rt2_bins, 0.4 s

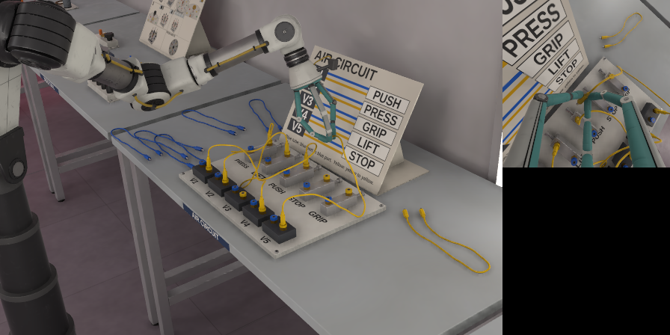R 546 -584 134, -11 -41 -91, -94 34 -4, 6, tips 0 -13 199, 5 6 197, -4 6 198. Base. Camera -910 -1111 902, 78 41 -48, 43 -90 -7

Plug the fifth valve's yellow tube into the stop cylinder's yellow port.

0 120 127 137 90 142 171 235 128 128 128 128 128 128 128 128 128 128 128 128
